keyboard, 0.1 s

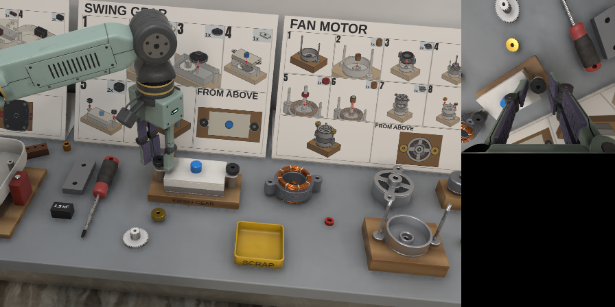R -106 604 742, 0 100 0, -80 0 60, 34. Camera 686, 3 62 78, 100 -5 0

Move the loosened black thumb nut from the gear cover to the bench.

> q1 x19
